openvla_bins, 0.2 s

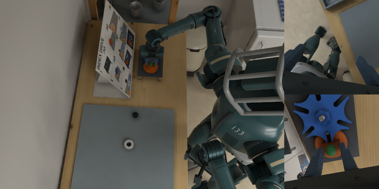R 46 -162 1621, -3 46 89, 100 6 0, 34. L 216 273 1184, -2 45 89, -76 -58 28, 110. Base. Camera 1460, 3 -46 -89

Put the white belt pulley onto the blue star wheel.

127 124 121 128 128 128 94 128 128 128 128 128 128 255 128 128 128
